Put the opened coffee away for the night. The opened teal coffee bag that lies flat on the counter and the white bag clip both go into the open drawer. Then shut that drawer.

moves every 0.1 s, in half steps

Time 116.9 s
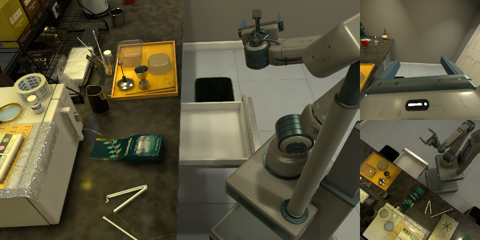C547 R559636489526508596593472477110e630624412

hold
R488506497498498501500
R466514490497494502500
R434526484494488505500
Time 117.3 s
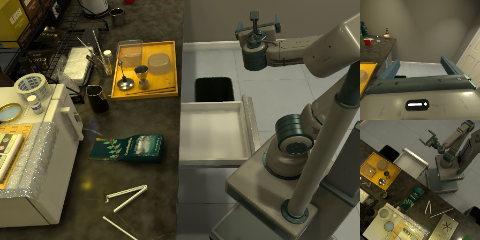C547 R557638488524509597594473479110e629623413

R406534479490482507500
R388542475489478508500
R383546471487478507500e425468522
R382548470487478507500e421472520
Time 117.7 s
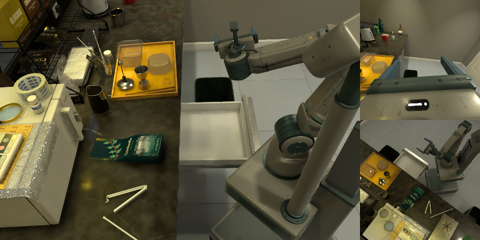C547 R534647483509518598597477495110e616617416

R382548470487478507500
R384550470486478505500
R386548469486476505500
R387550466486474505500
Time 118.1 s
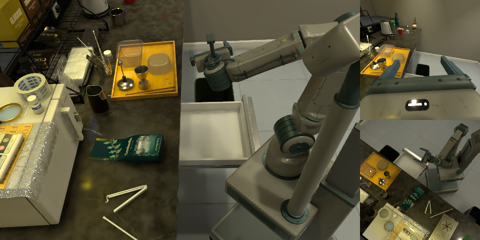C547 R510657477493527596597481512110e599613418

R388550465486474505500
R389550462485474503500
R387550461485472503500
R388552458487470502500
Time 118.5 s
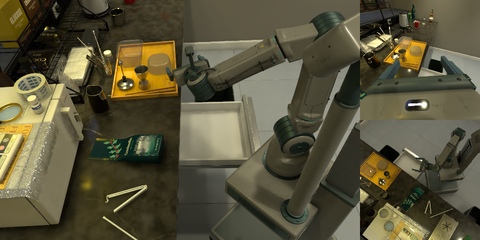C547 R488667469476536590594485531110e584611417

R389554457486470501500
R393554454486470501500
R395554450486468501500
R397558446486464498500
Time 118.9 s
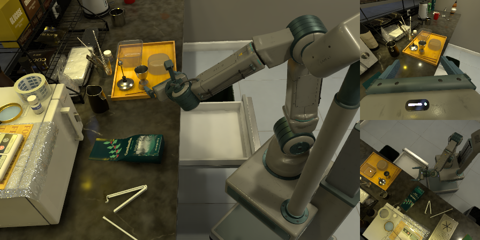C547 R466678460458544580585489551110e570612415

R400560444486462498500
R405560441488462497500
R409560435488460497500
R412562433489460495500
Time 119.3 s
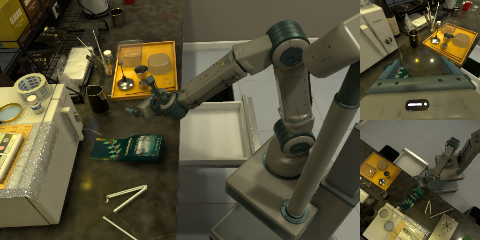C547 R447691448441551562569492572110e558614414

R416562435489460495500e441518491
R417562437491458494500e439520490
R419562440491458494500
R420564447490460493500
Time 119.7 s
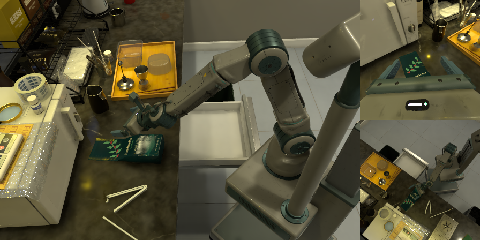C547 R432702437430557543549495587110e545618413

R420564454491460491500
R421564466491460491500
R425564478494460492500
R437554491495466494500
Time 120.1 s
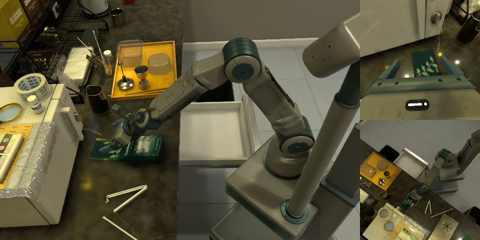C547 R416715429425563520525498597110e530626416

R453538497496476495500
R473518500498486497500
hold
R497500502
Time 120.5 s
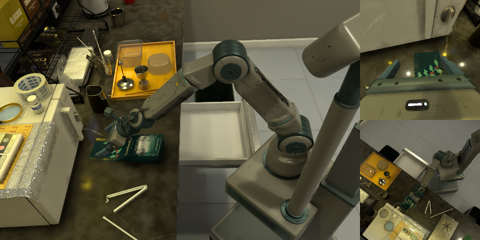C547 R409721428425566511513499599110e524631422

hold
hold
R499512508
R495528516
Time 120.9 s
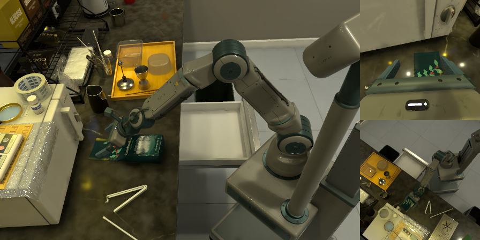C547 R409722429425566511513499599110e524631423

R491546529
R490554530
R492550526
R493540517
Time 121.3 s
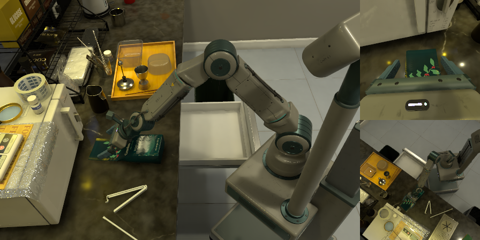C547 R407731434425566511513499599110e519637433

R496532508
R496530505
R497528502
R497524502
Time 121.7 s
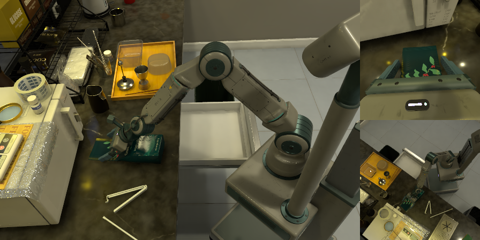C547 R406738436425566511513499599110e516642438

R498514501
R500506500
hold
hold
hold
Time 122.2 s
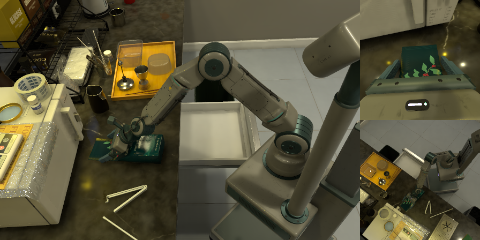C547 R406739436425566510513499599110e515643439

R500502500500498500460
R500502500500498500460
R501502502500500500490
R500502500502500499490
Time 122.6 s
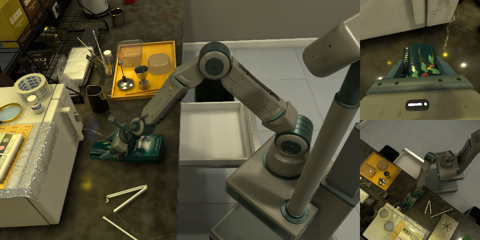C547 R406739436425565510512499599086e515643440

R500504500502500499490
R500504500500500500490
R501502502500502500490
R501504502500500500490
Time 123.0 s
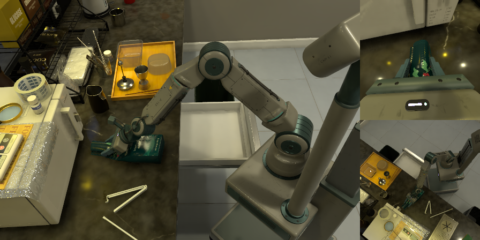C547 R406739436425565510513499599053e515643440

R500504500500500500490
R500502503499500498490
R500504500500500497490
R499502498502500499490
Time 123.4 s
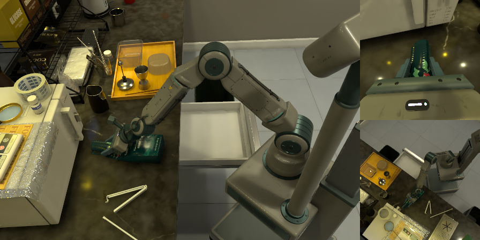C547 R406739436425565510513499599041e515643440

R500502500500500500490
R498502501500500500490
R498502501500500500490
R500502500500500500490
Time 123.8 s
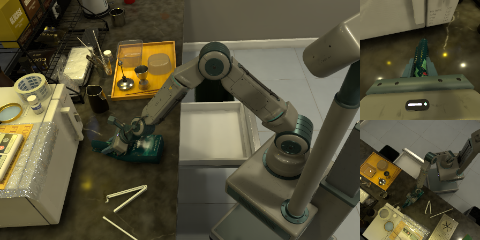C547 R406739435425565510512499599022e515643440

R500502500500500500490
R500502500500500500490
R500504500500500500490
R500504500499500498494
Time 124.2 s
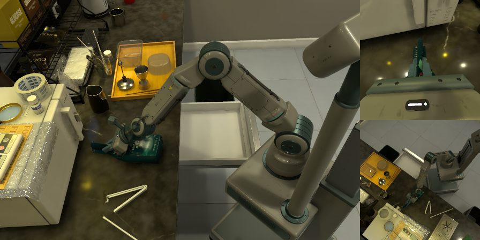C547 R406739435425565510513499599011e515643440

R500504500500500497494
R500504500
R500504500500500500500
hold
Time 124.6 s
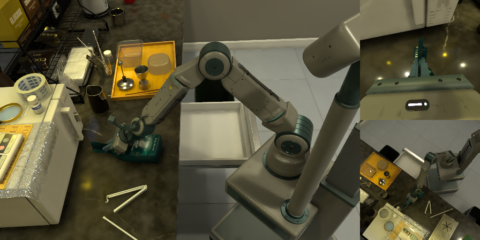C547 R406739436425565510513499599004e515643440

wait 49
R499506498
hold
hold
hold
hold
hold
hold
hold
hold
hold
hold
hold
hold
hold
hold
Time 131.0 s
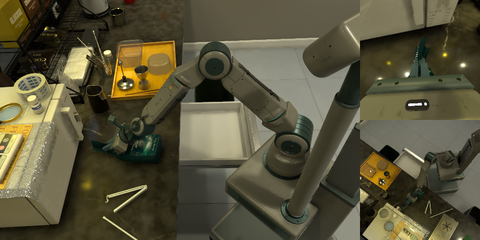C547 R406739436425565510513499599004e515643440

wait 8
R502504499
R509486499500498497500
R519464499499498496500
R532430496499496496500
R542404497499494496500
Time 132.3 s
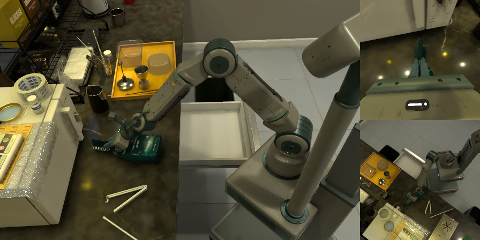C547 R410732435426567509511499599003e520637437

R551390495499492496500
R555392497498492494500
R558394502501492494500
R562394504499492496500
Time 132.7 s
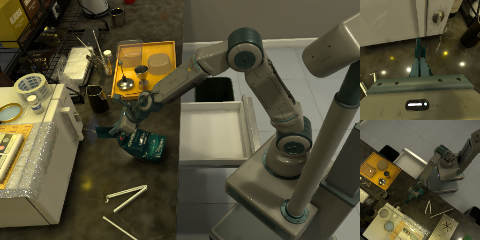C547 R419714435428569505506499600003e536623424

R567398508499492496500
R572402514500490497500
R578410522502490499500
R584416528500488500500
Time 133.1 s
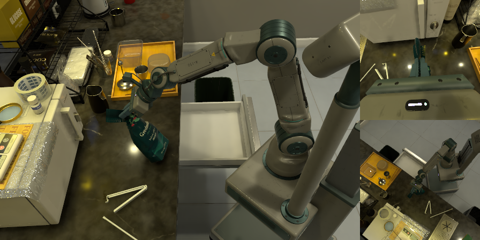C547 R434691437428570500499499600003e555615419

R586426534500488500500
R582438532500488503500
R566456529500492503500
R546470523500494500500
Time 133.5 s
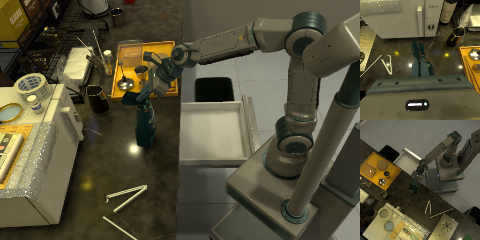C547 R450679443427568495492499600003e572612419

R522484514
R508492504500498500500
hold
hold
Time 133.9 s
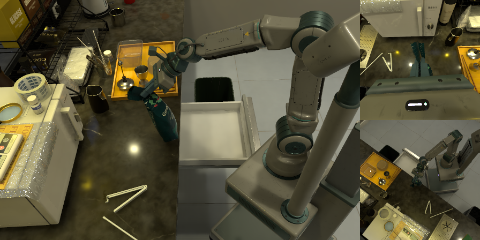C547 R453677445428569493490499599003e575611419

hold
hold
hold
hold
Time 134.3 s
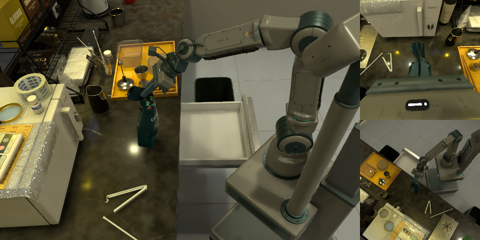C547 R453677445428569494490499600003e575611419

hold
hold
hold
hold
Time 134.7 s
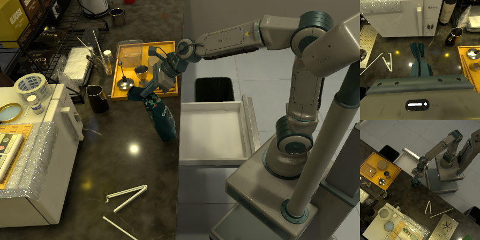C547 R453677445428569494490499600003e575611419

hold
hold
hold
hold
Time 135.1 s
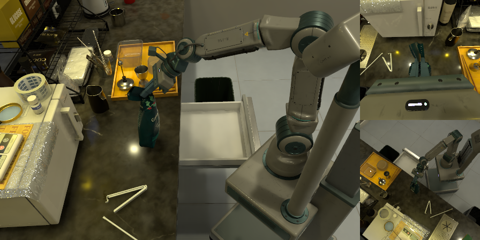C547 R453677445428569494490499600003e575611419

hold
hold
hold
hold
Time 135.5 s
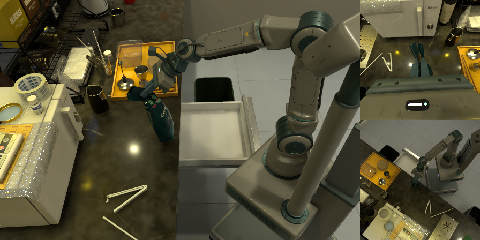C547 R453677445428569494490499600003e575611419

hold
hold
hold
hold
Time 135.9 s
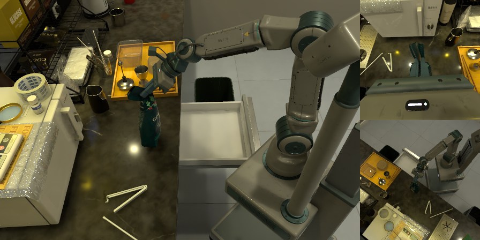C547 R453677445428569494490499600003e575611419

hold
hold
hold
hold
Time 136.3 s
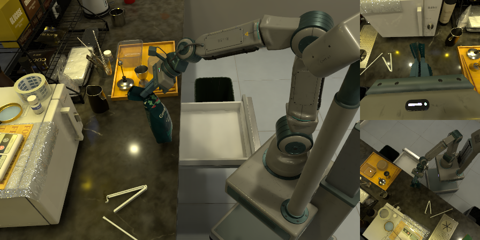C547 R453677445428569494490499600003e575611419

hold
hold
hold
hold
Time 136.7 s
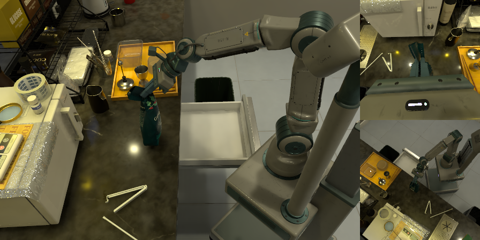C547 R453677445428569494490499600003e575611419

hold
hold
hold
hold
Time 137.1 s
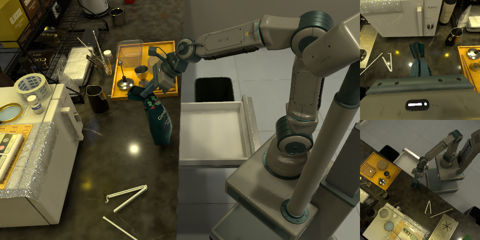C547 R453677445428569494490499599003e575611419

hold
hold
hold
hold
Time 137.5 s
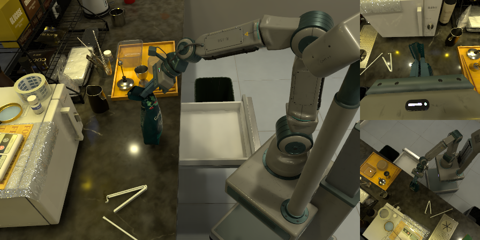C547 R453677445428569494490499600003e575611419

hold
hold
hold
hold
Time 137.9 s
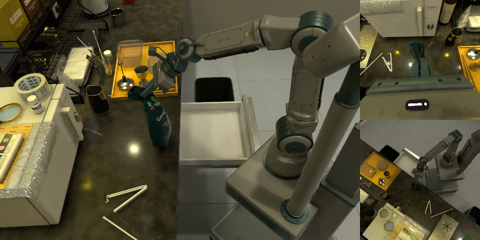C547 R453677445428569494490499599003e575611419

hold
hold
hold
hold
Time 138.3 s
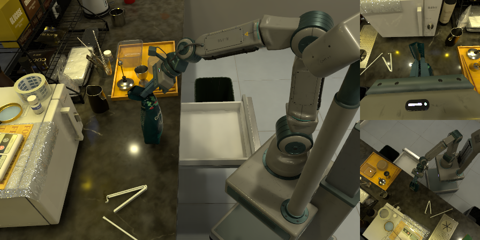C547 R453677445428569494490499600003e575611419

hold
hold
hold
hold
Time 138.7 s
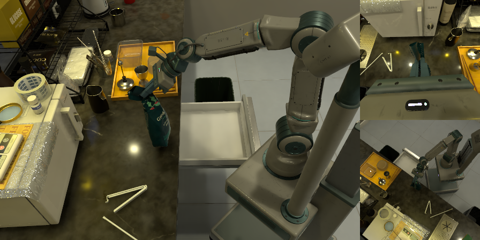C547 R453677445428569493490499599003e575611419

hold
hold
R519500513
R540502531
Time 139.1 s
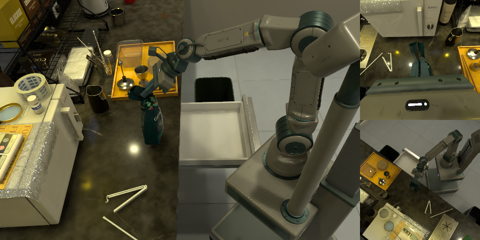C547 R454677445428569494490499599003e575611419

R566504551500502500500
R581506564
R592510569499502498500
R594512572499504498500
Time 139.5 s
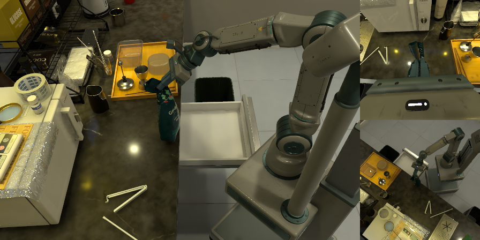C547 R469679457427569494491499600003e584611418

R594518572
R593526571
R592532569500502500500
R590540566500504500500
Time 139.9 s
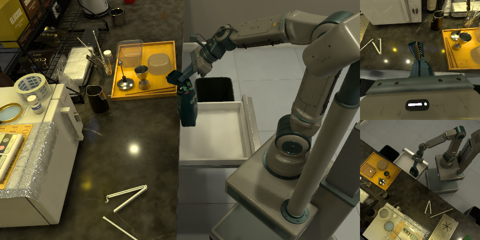C547 R487683471427568496493499600003e589611418

R587548563
R583556563
R578568560500504497500
R573576556
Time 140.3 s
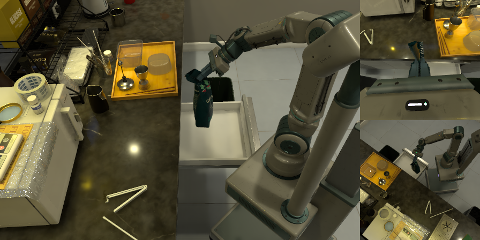C547 R502693482427568497494499600003e586611420

R566584551500504500500
R561590550
R553598543500504500500
R549604536
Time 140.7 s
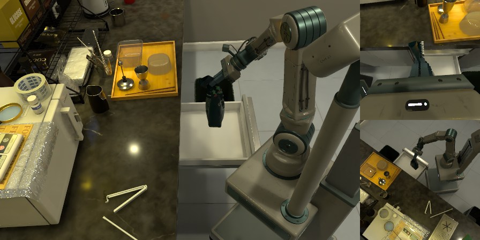C547 R517713494427568499497499600003e569613432

R542608534e400546597
R537610530500502500500e406560605
R530612525500504500500e418570609
R525614521e434578610
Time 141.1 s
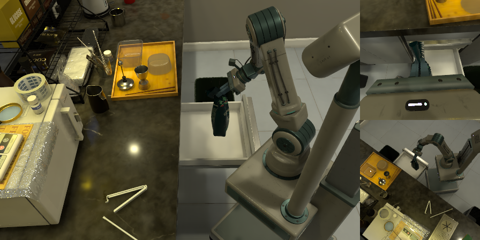C547 R524735500427568500499499600003e551624453

R521616519500504500500e446586609
R521616519e458594605
R521614519e468600600
R521614519502504499500e477604591
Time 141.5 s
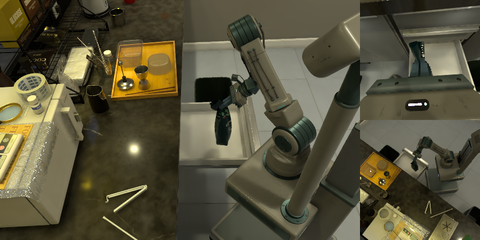C547 R528755503427568501501500600003e541643474

R520606518e470608574
R519600513500504500500e425638550
R511600515e405658529
R497606517500502500500e420656519
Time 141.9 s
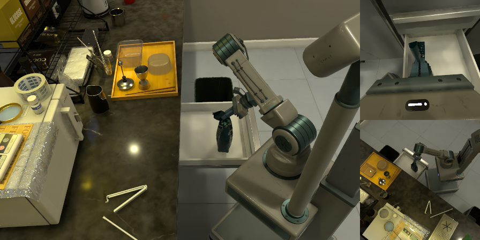C547 R532780507427568502503500600003e529670486

R477604516e443632507
R455596513e458600496
R427584508e461568484
R413568506501502502500
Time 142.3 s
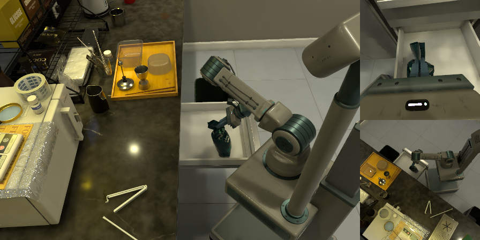C547 R524799510427568503503500600003e519691486

R406560504
R407560501
R417560501
R430556502
